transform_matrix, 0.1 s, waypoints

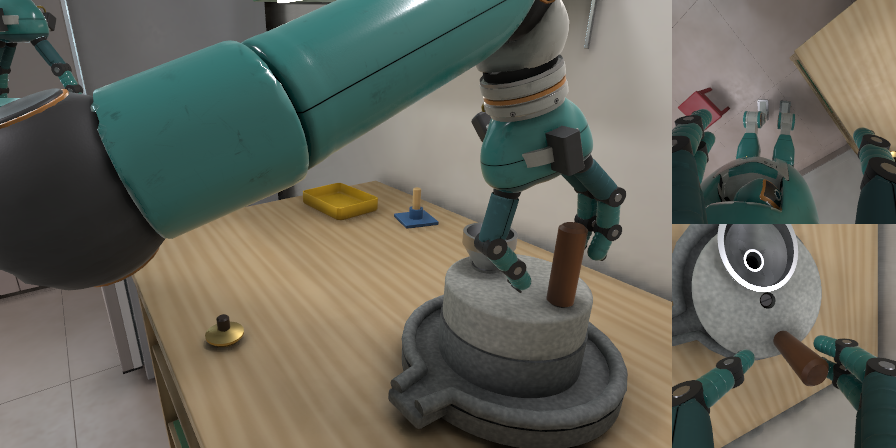R 90 -803 166, 15 -31 -94, 40 -85 34, 55, tips 0 -36 146, 12 35 147, -12 35 147. L 365 -74 271, 0 0 -100, 0 -100 0, 126, tips 0 75 145, 12 -74 147, -12 -74 147. Base. Camera -316 -671 357, 91 15 -38, 16 -99 -2
right matrix: 0.905 0.399 0.147 0.090 0.425 -0.850 -0.311 -0.803 0.001 0.344 -0.939 0.166; gripper: 0.055; thumb: 0.000 -0.036 0.146; index: 0.012 0.035 0.147; middle: -0.012 0.035 0.147
left matrix: 1.000 0.001 0.000 0.365 0.001 -1.000 0.000 -0.074 0.000 0.000 -1.000 0.271; gripper: 0.126; thumb: 0.000 0.075 0.145; index: 0.012 -0.074 0.147; middle: -0.012 -0.074 0.147
base: 0.000 0.000 0.000

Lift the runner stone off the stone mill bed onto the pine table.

right matrix: 0.942 0.314 0.116 0.085 0.335 -0.885 -0.325 -0.790 0.001 0.345 -0.939 0.156; index: 0.012 0.036 0.147; middle: -0.012 0.036 0.147
left matrix: 1.000 0.001 0.000 0.365 0.001 -1.000 -0.001 -0.074 0.000 0.001 -1.000 0.271
